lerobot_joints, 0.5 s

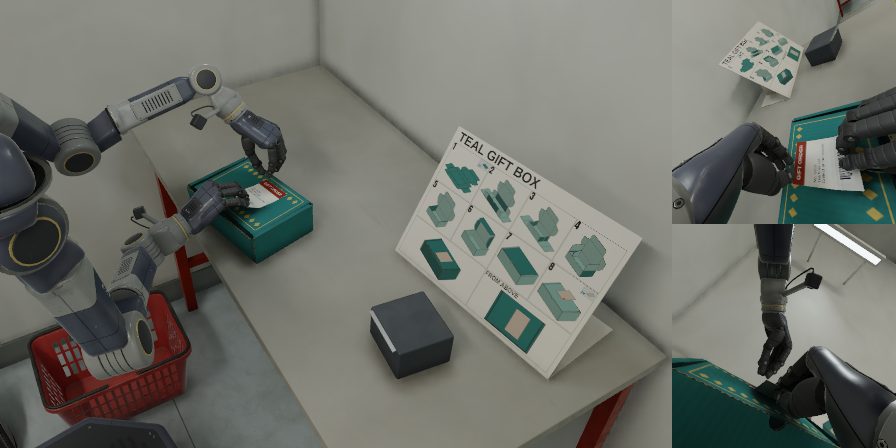R joints -12 16 -51 62 80 65 -60, 536 59 898, 90 5 -44, 44 -5 90, 0, tips 16 41 124, 21 51 126, 3 53 125, -11 56 120, -27 56 109. L joints 11 47 -26 60 47 -73 -46, 625 80 917, 5 -4 -100, -55 83 -7, 4, tips 15 -38 125, 21 -56 126, 4 -56 126, -12 -56 122, -28 -59 109. Torso joints 632. Base. Camera 21 -927 1774, 47 59 -66, 78 -63 0
{"right_j1.pos": -12.4, "right_j2.pos": 15.6, "right_j3.pos": -51.3, "right_j4.pos": 61.8, "right_j5.pos": 80.5, "right_j6.pos": 64.5, "right_j7.pos": -59.9, "right_grip.pos": 0, "right_thumb_x.pos": 15.7, "right_thumb_y.pos": 41.3, "right_thumb_z.pos": 123.6, "right_index_x.pos": 21.1, "right_index_y.pos": 51.4, "right_index_z.pos": 125.9, "right_middle_x.pos": 3.4, "right_middle_y.pos": 53.4, "right_middle_z.pos": 124.9, "right_ring_x.pos": -11.3, "right_ring_y.pos": 55.8, "right_ring_z.pos": 120.5, "right_little_x.pos": -27.5, "right_little_y.pos": 56.2, "right_little_z.pos": 109.3, "left_j1.pos": 10.6, "left_j2.pos": 46.5, "left_j3.pos": -25.5, "left_j4.pos": 59.9, "left_j5.pos": 46.6, "left_j6.pos": -72.6, "left_j7.pos": -46.2, "left_grip.pos": 4, "left_thumb_x.pos": 15.3, "left_thumb_y.pos": -37.6, "left_thumb_z.pos": 124.6, "left_index_x.pos": 21.0, "left_index_y.pos": -56.2, "left_index_z.pos": 125.7, "left_middle_x.pos": 4.1, "left_middle_y.pos": -56.4, "left_middle_z.pos": 125.7, "left_ring_x.pos": -12.4, "left_ring_y.pos": -56.5, "left_ring_z.pos": 121.9, "left_little_x.pos": -27.5, "left_little_y.pos": -58.7, "left_little_z.pos": 109.2, "t1.pos": 632.5, "forward.pos": 0.0, "left.pos": 0.0, "turn_left.pos": 0.0}

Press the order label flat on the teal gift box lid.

{"right_j1.pos": -12.3, "right_j2.pos": 15.6, "right_j3.pos": -51.3, "right_j4.pos": 61.8, "right_j5.pos": 80.4, "right_j6.pos": 64.5, "right_j7.pos": -59.9, "right_grip.pos": 0, "right_thumb_x.pos": 17.8, "right_thumb_y.pos": 52.0, "right_thumb_z.pos": 119.5, "right_index_x.pos": 20.8, "right_index_y.pos": 48.0, "right_index_z.pos": 124.4, "right_middle_x.pos": 3.6, "right_middle_y.pos": 51.0, "right_middle_z.pos": 123.9, "right_ring_x.pos": -11.0, "right_ring_y.pos": 55.3, "right_ring_z.pos": 120.5, "right_little_x.pos": -27.4, "right_little_y.pos": 55.4, "right_little_z.pos": 109.3, "left_j1.pos": 8.6, "left_j2.pos": 45.0, "left_j3.pos": -26.0, "left_j4.pos": 58.8, "left_j5.pos": 45.7, "left_j6.pos": -69.4, "left_j7.pos": -45.7, "left_grip.pos": 4, "left_thumb_x.pos": 15.3, "left_thumb_y.pos": -37.7, "left_thumb_z.pos": 124.6, "left_index_x.pos": 21.0, "left_index_y.pos": -56.5, "left_index_z.pos": 125.7, "left_middle_x.pos": 4.1, "left_middle_y.pos": -56.3, "left_middle_z.pos": 125.7, "left_ring_x.pos": -12.4, "left_ring_y.pos": -56.6, "left_ring_z.pos": 122.0, "left_little_x.pos": -28.0, "left_little_y.pos": -59.2, "left_little_z.pos": 109.2, "t1.pos": 632.5, "forward.pos": 0.1, "left.pos": 0.0, "turn_left.pos": 0.0}
